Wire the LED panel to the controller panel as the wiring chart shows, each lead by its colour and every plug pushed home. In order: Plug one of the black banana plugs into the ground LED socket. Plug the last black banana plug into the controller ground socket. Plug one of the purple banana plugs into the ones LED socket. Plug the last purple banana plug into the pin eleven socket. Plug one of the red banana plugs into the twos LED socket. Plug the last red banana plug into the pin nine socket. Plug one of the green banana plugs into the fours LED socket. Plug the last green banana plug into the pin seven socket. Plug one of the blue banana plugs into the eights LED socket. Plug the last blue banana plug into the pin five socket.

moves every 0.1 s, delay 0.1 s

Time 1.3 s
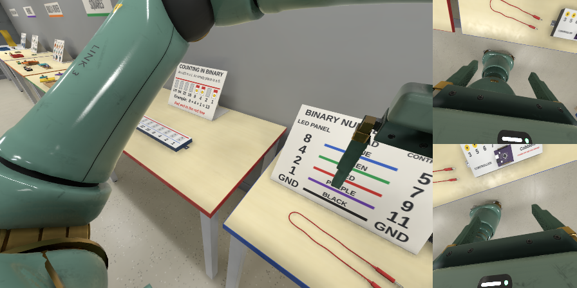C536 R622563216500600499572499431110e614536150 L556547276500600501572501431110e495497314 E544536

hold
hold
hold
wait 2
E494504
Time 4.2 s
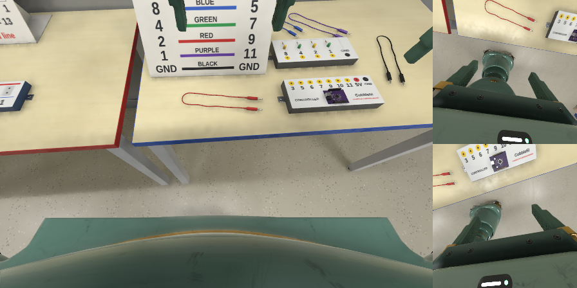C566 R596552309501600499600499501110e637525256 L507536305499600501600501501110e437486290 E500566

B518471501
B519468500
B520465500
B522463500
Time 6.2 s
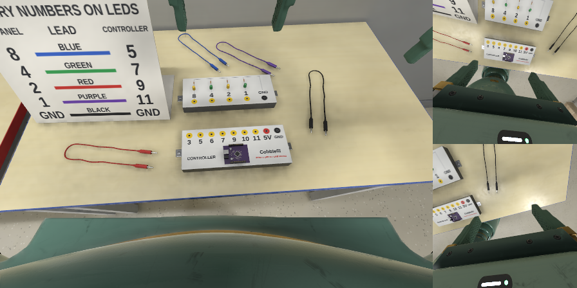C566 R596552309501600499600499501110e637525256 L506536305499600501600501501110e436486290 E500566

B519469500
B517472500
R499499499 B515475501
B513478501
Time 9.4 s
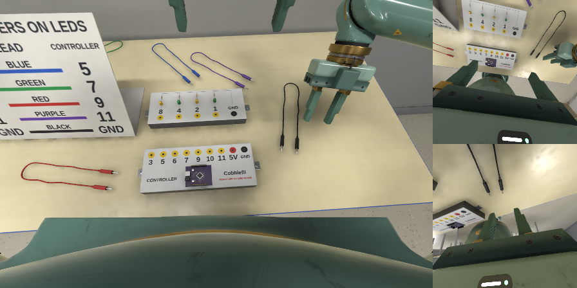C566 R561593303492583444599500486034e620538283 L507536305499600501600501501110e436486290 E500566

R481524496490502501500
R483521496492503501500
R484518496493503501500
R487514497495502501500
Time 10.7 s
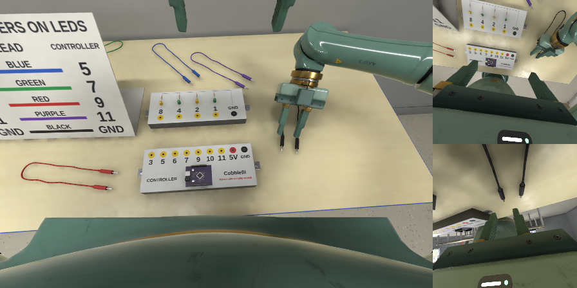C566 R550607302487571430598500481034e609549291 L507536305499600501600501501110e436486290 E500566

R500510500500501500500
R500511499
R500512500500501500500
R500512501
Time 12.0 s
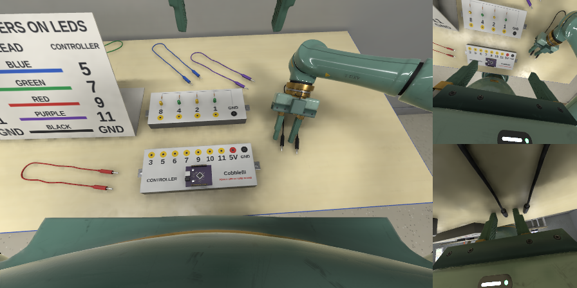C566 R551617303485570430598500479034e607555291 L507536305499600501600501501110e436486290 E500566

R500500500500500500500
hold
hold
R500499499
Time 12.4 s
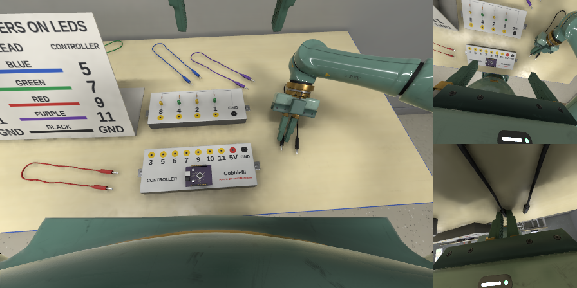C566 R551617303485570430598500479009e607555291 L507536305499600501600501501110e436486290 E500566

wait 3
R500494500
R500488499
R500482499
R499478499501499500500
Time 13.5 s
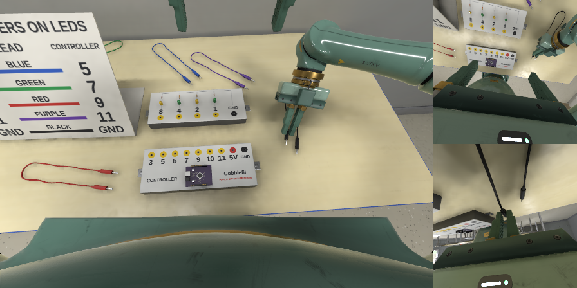C566 R550607303486576436599503483009e611548290 L507536305499600501600501501110e436486290 E500566

R493485507514493504500
R492487507514493504500
R491488507514493505500
R491490506514493505500
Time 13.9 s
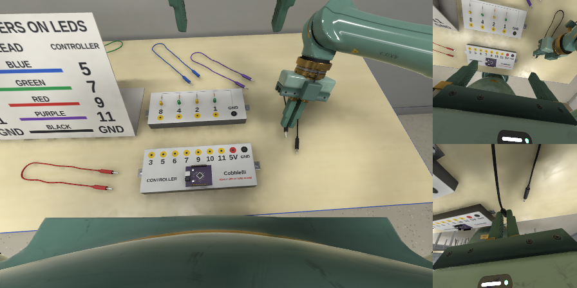C566 R548600306488587452599512495009e614545288 L507536305499600501600501501110e436486290 E500566

R491493506514493504500
R491495506514493504500
R489496506514493504500
R489496506514494504500
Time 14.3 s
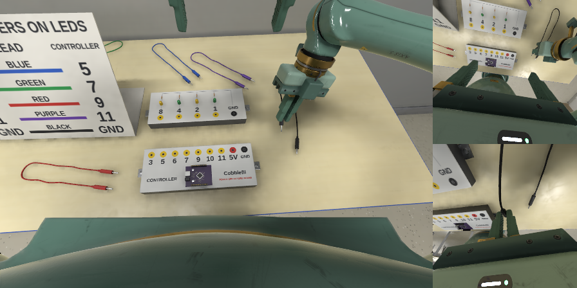C566 R544597309486594469598518509009e615545287 L507536305499600501600501501110e436486290 E500566

R488496506514493504500
R487495507514493504500
R486496506514493504500
R486496506514493505500
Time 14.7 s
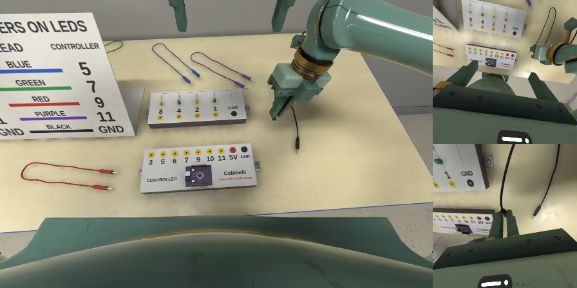C566 R539596311483598487595520522009e615546287 L507536305499600501600501501110e436486290 E500566

R486497505514493505500
R485497505514493504500
R485497506515493504500
R485496507515493504500
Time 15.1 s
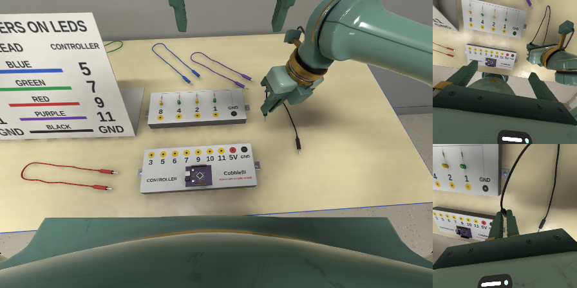C566 R533595314477597505591520536009e615549286 L507536305499600501600501501110e436486290 E500566

R485496506514493505500
R485496506514493505500
R485497506514493504500
R486497506514493504500
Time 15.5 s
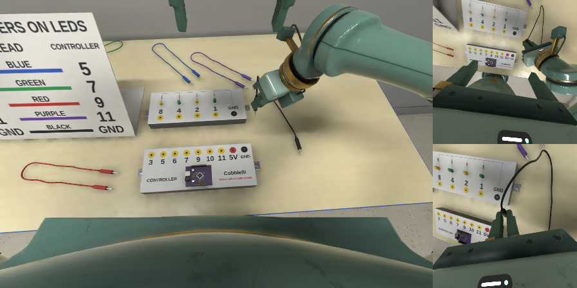C566 R527593316469593522586517549009e614553286 L507536305499600501600501501110e436486290 E500566

R486497505514493504500
R487499504515493504500
R487504505515494505500e499522491
R488509505514494505500
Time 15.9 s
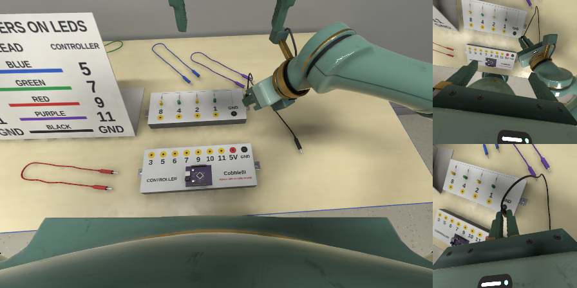C566 R521593319462585536579510560009e613558285 L507536305499600501600501501110e436486290 E500566

R489514504513494504500
R490515503511494503500
R492512501509496502500
R495509500506497502500
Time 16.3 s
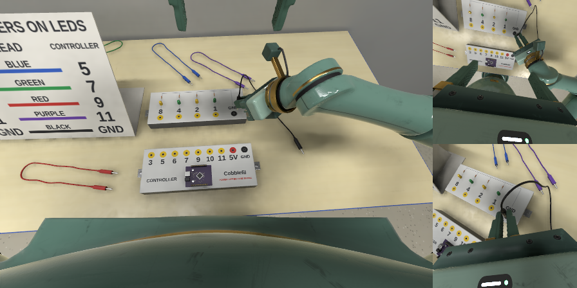C566 R516598321453575547573503568009e613568280 L507536305499600501600501501110e436486290 E500566

R498505500503498501500
R500501500
hold
hold
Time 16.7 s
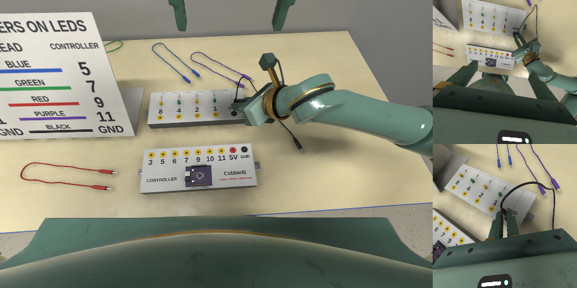C566 R515600321451571550571500570009e613570278 L507536305499600501600501501110e436486290 E500566

hold
R500501499
R501502499
R502503499
R502504499
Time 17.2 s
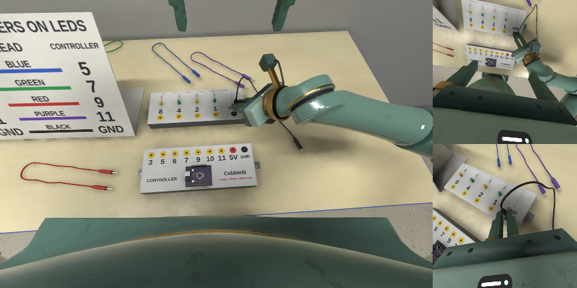C566 R515601321451571550571500570009e614570277 L507536305499600501600501501110e436486290 E500566

R501504499
R501503499
hold
hold
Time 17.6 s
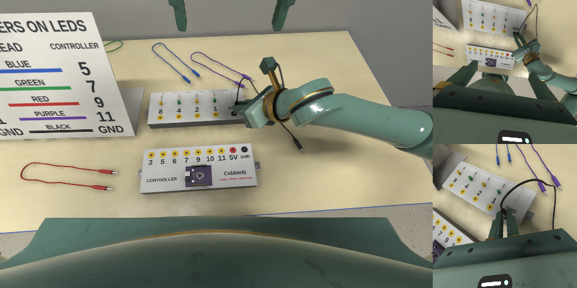C566 R516602321451571550571500570009e614571276 L507536305499600501600501501110e436486290 E500566

hold
R500501499
hold
R501502500
R501502500
R500503499
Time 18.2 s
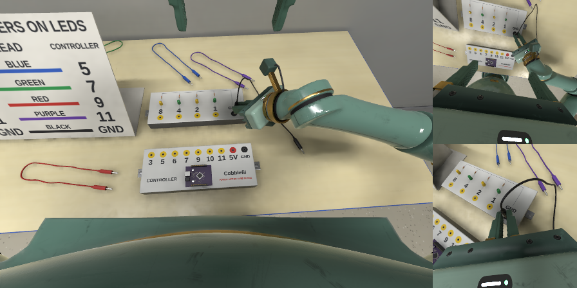C566 R516603321451571550571500570009e614571276 L507536305499600501600501501110e436486290 E500566

R500503499
R500503499500500500500
R500504499
hold
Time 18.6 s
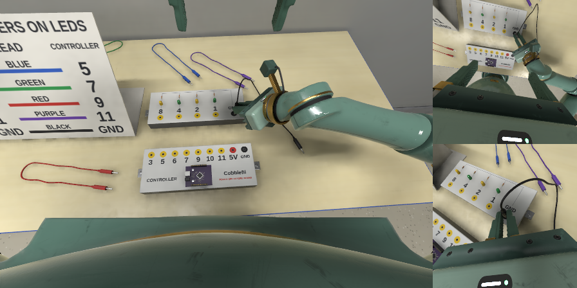C566 R516604321450570551571499570009e615572275 L507536305499600501600501501110e436486290 E500566

hold
R500503500
R500501500
R500500499
R499499499
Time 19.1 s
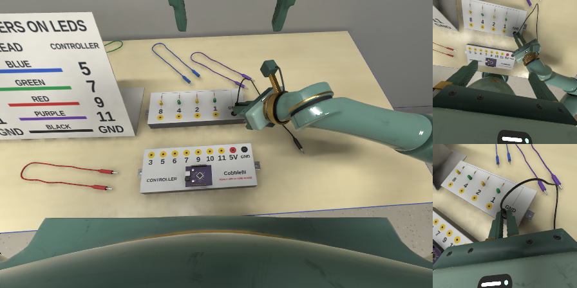C566 R516603321450571550571500570009e615572275 L507536305499600501600501501110e436486290 E500566

hold
R499499500
R499500500
R500501500
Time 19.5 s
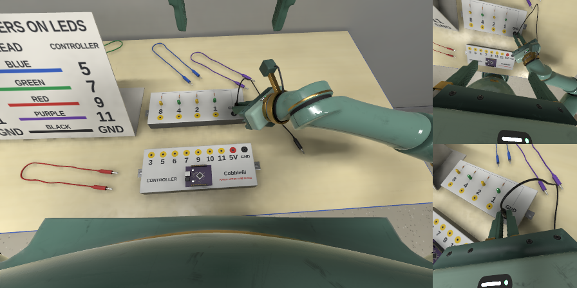C566 R516603320451571550571500570009e614572276 L507536305499600501600501501110e436486290 E500566

R500501500
R500502500
hold
R500503500
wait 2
R500502500
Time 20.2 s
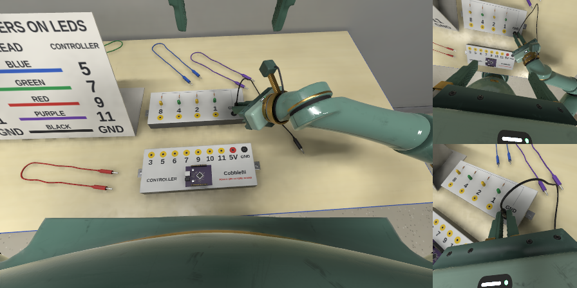C566 R516604321450571551571500570009e614572275 L507536305499600501600501501110e436486290 E500566

R500500500
hold
R500499500
hold
R499499501
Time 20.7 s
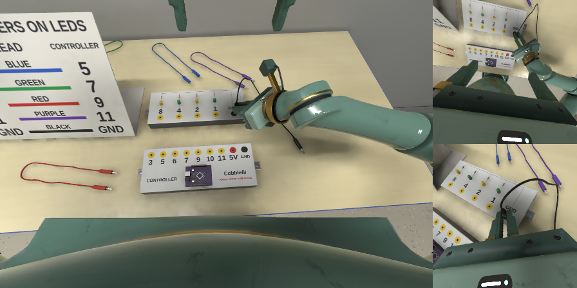C566 R516603321451571550571500570009e614572276 L507536305499600501600501501110e436486290 E500566

R499500501
R499501500
hold
R499501499
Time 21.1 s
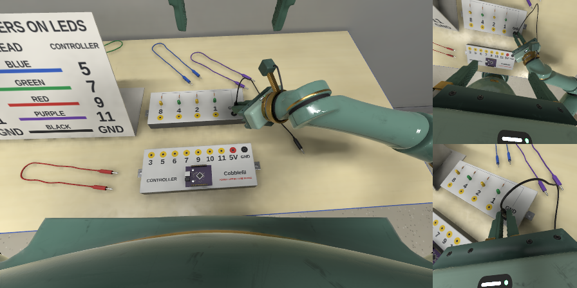C566 R516604321451571550571500570009e614572276 L507536305499600501600501501110e436486290 E500566

R500502500
R500502500
hold
hold
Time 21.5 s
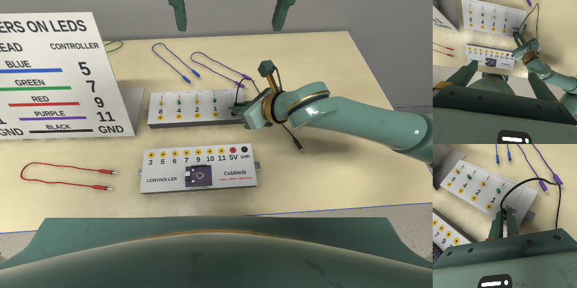C566 R515604321450571550571500570009e614572276 L507536305499600501600501501110e436486290 E500566

R500501499
hold
R500503500
R500504500
R501505500
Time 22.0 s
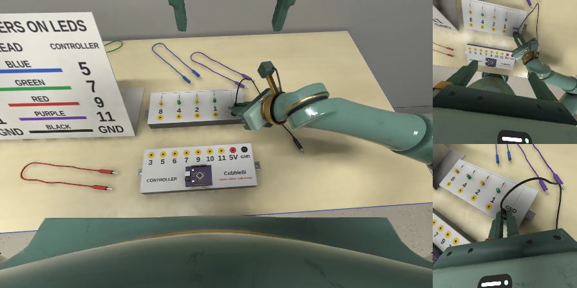C566 R515605321450571550571500570009e614573276 L507536305499600501600501501110e436486290 E500566

R501505500
R500505500
R500505500
R500506500
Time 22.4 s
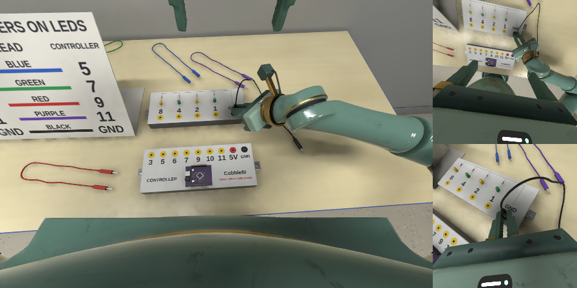C566 R515606321450571550571500570009e614573275 L507536305499600501600501501110e436486290 E500566

R501507500
R501507500
R501506500
hold
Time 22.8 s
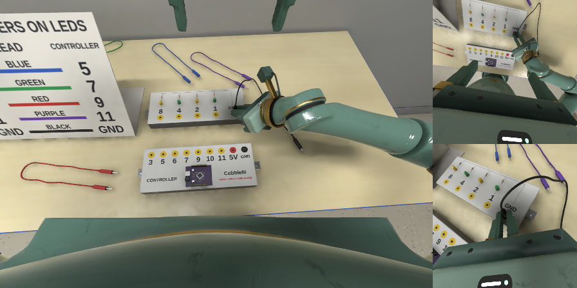C566 R516608321450570551571500571009e614574274 L507536305499600501600501501110e436486290 E500566

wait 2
R500504500
R500503500
R500502500
R500501500
R500500500
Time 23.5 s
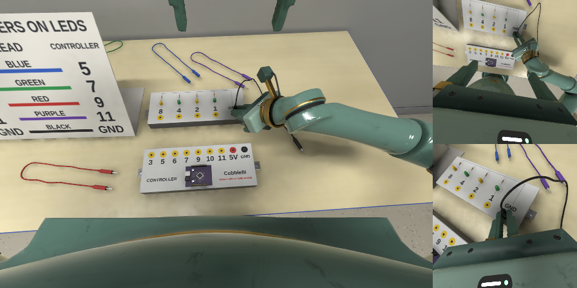C566 R516608321450570551571500570009e614574274 L507536305499600501600501501110e436486290 E500566

hold
R501499500
hold
hold
R500500500500500500519
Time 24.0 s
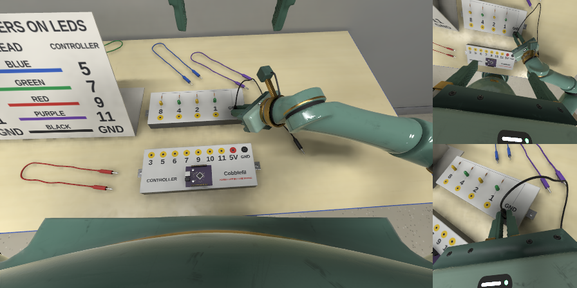C566 R516608321450571550571500571009e614574274 L507536305499600501600501501110e436486290 E500566

R501500499
R503496496
R505491493
R509487490
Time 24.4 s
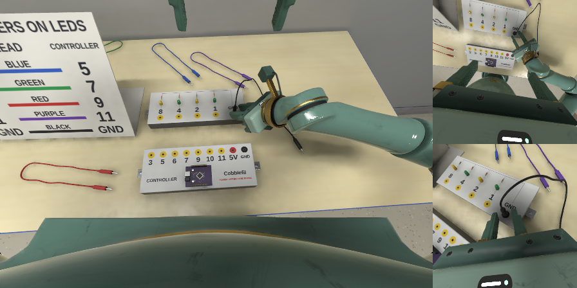C566 R516607320450571550571500571028e614574274 L507536305499600501600501501110e436486290 E500566

R513484487500501499500
R517482485497501497500
R521482483494501496506
R523483481490502493500
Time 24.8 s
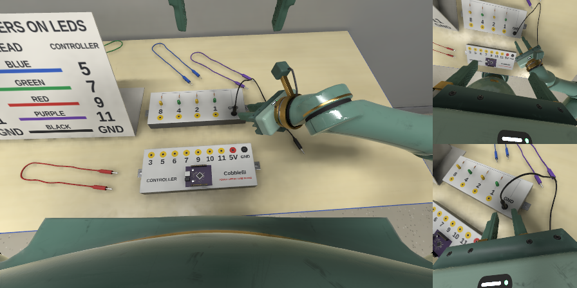C566 R522600315453573549572500570028e619569272 L507536305499600501600501501110e436486290 E500566

R524485480488502491500
R524487481487502491500
R525490484486503491500
R524494487486503490500
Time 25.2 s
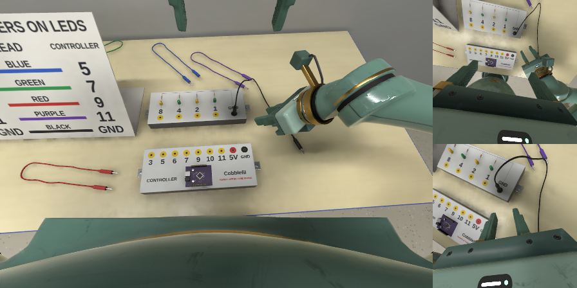C566 R533594307463585537574503567034e624558272 L507536305499600501600501501110e436486290 E500566

R522497491487502490500
R519500494487502491500
R518501496486503490500
R517502497486503490500
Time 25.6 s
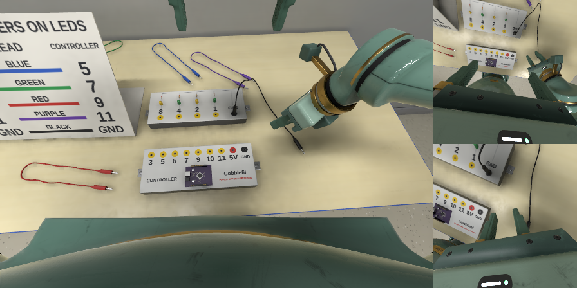C566 R542593303476595521577505564034e626551274 L507536305499600501600501501110e436486290 E500566

R516501497486502490500
R516501497487503491500
R515502497487503491500
R515503497487502490500
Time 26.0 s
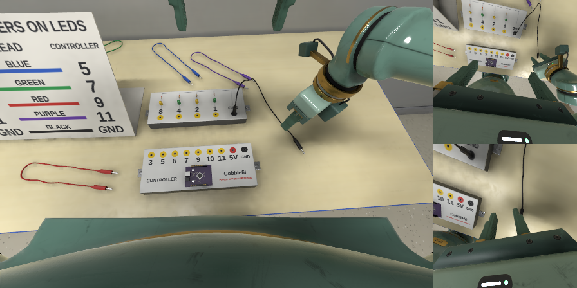C566 R549594302490599503580507559034e624546278 L507536305499600501600501501110e436486290 E500566

R514504496487502490500
R513504496487503491500
R511504496487503491500
R510504497487503490500
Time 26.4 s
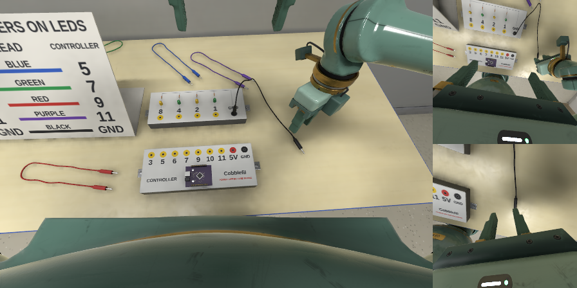C566 R554595301503599484583507555034e621543282 L507536305499600501600501501110e436486290 E500566

R509504497487502490500
R509504496487502491500
R508505496488503491500
R507506496488503491500
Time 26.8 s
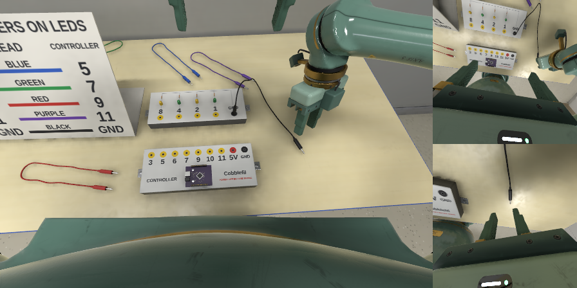C566 R558597300515593465586505551034e617540287 L507536305499600501600501501110e436486290 E500566

R506507498487502491500
R506510499487502490500
R505512499488502491500
R503512499489502492500
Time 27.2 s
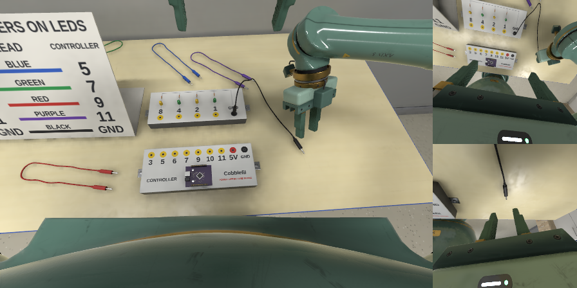C566 R561601299525582448588502547034e610539292 L507536305499600501600501501110e436486290 E500566

R502510499490502493500
R501508500493502494500
R501506499495501496500
R501503499
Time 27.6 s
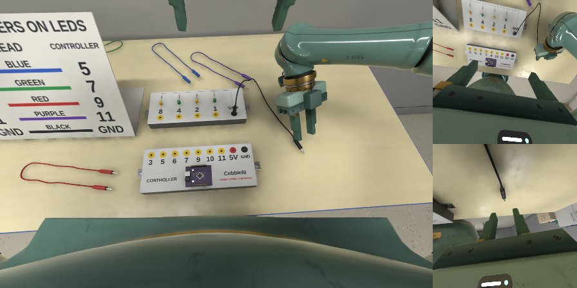C566 R561605299531572437590500544034e603540297 L507536305499600501600501501110e436486290 E500566

hold
hold
R500502500500501500500
R501504499500502500500
R502508498500503500500
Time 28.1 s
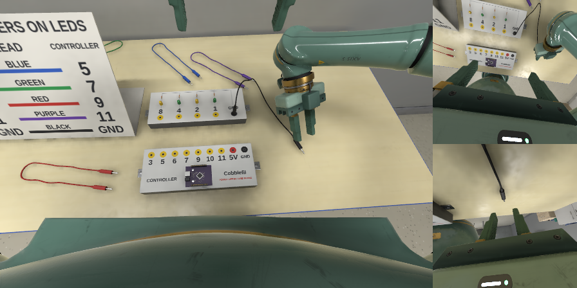C566 R562606299531570436590500544034e602541297 L507536305499600501600501501110e436486290 E500566

R502511498500503500500
R501514498500503500500
R501515499500503500500
R501514499
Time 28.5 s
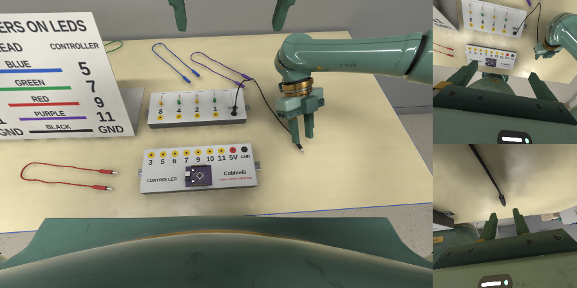C566 R562611299529570435592500540034e603544296 L507536305499600501600501501110e436486290 E500566

R500512499e500512497
R500509499
R500507500
hold
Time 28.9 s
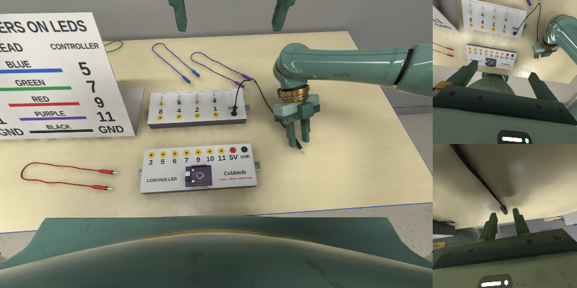C566 R562616298528570434592500538034e602549296 L507536305499600501600501501110e436486290 E500566

R500501500
hold
R500499499501500500466
hold
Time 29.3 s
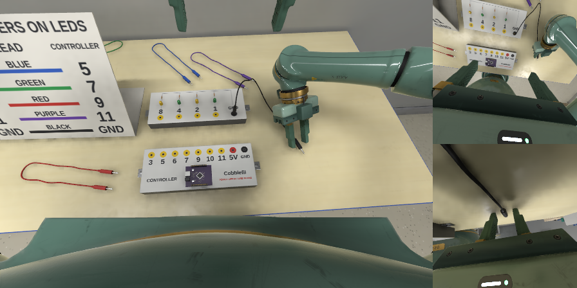C566 R563617299528570434592500538034e602550296 L507536305499600501600501501110e436486290 E500566

R500500500500500500500
R500500500
hold
hold
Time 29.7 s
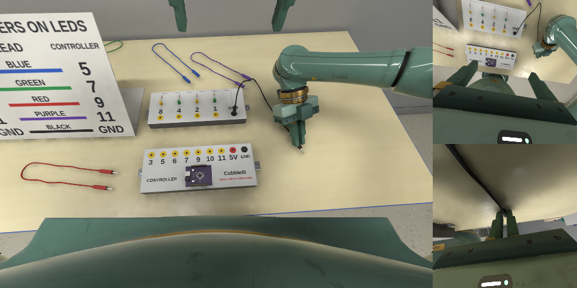C566 R563617299528570434592500538009e602550296 L507536305499600501600501501110e436486290 E500566

R500494499
R501488499
R501482500
R500479500501499501500
R498479500503496505500
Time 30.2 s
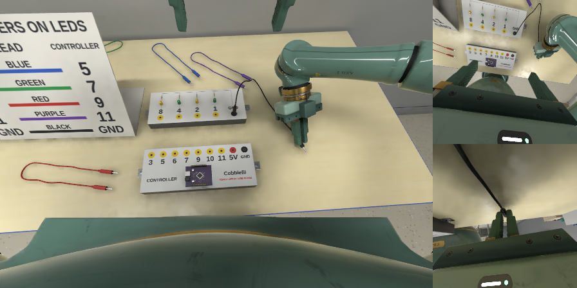C566 R563613299527571435592500538009e603547296 L507536305499600501600501501110e436486290 E500566

R496481499506494509500
R494483498507493511500
R492484497507493512500
R489486496507492512500
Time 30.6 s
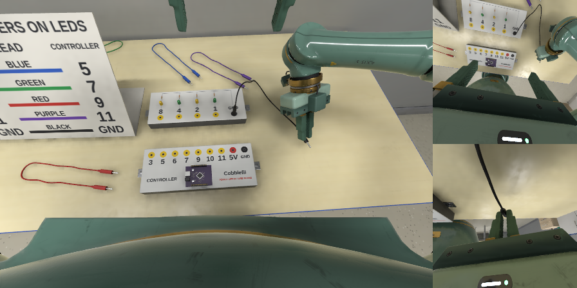C566 R561605298524578442589506546009e608542293 L507536305499600501600501501110e436486290 E500566

R488488496508492511500
R487491495508492511500e510506491
R487492495507493512500
R487494496507493512500
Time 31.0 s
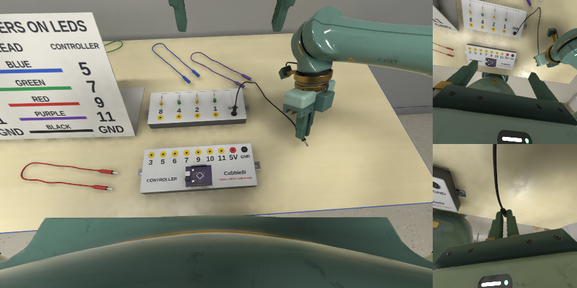C566 R557600297516587454581515557009e613542290 L507536305499600501600501501110e436486290 E500566

R487496497508493511500
R488498498508492511500
R488498498508492512500
R488498498508492512500
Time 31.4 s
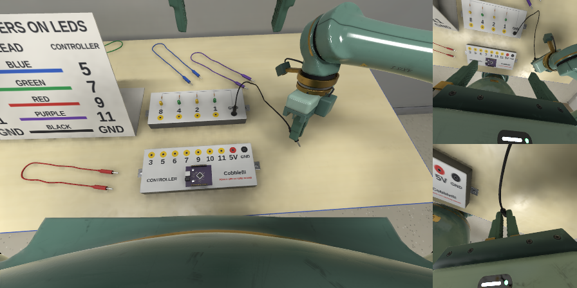C566 R552598295506594466571521567009e616546286 L507536305499600501600501501110e436486290 E500566

R487498498508493512500
R487498498507493512500
R487498498507492512500
R486498499508492512500
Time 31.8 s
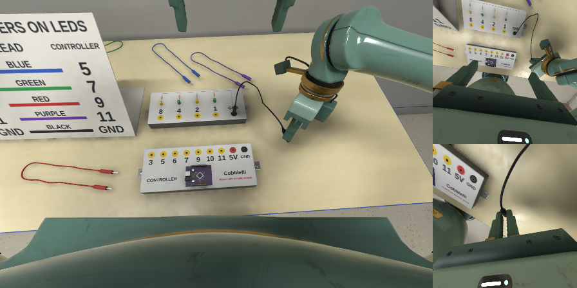C566 R547598295492597476559524577009e619550282 L507536305499600501600501501110e436486290 E500566

R486498499508492512500
R486498498508493511500
R485498498508493511500
R485498497508492512500e503516489
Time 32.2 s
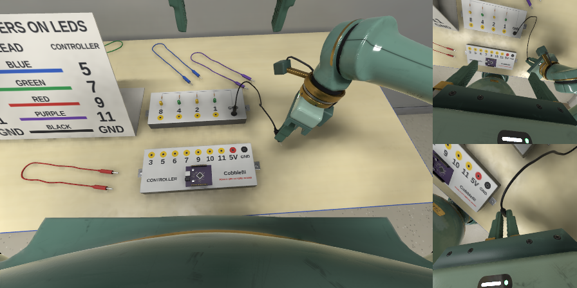C566 R541597294478596485546523586009e621555278 L507536305499600501600501501110e436486290 E500566

R485498497508492512500
R486498497508493512500
R487498498508493512500
R487498498508492512500
